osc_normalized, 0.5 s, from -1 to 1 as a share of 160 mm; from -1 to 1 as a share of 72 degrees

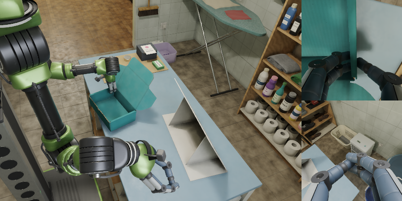R 357 -618 418, 54 -54 -65, -71 -71 0, 0, tips 0 -2 144, 12 -2 143, -12 -2 143. L 436 192 64, 4 -1 -100, -6 100 -1, 3, tips 0 15 144, 12 -7 145, -12 -4 144. Base. Camera 142 -864 1025, 34 64 -69, 91 -42 6

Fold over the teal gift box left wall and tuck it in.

[-0.002, 0.000, 0.000, 0.000, 0.000, 0.000, 1.00, 0.000, 0.000, 0.000, 0.000, 0.000, 0.000, 0.000, 0.000, 0.000, 0.014, -0.005, 0.005, 0.001, 0.009, -0.016, 1.00, 0.000, 0.000, 0.000, 0.000, 0.000, 0.000, 0.000, 0.000, 0.000, 0.000, 0.000, 0.000]
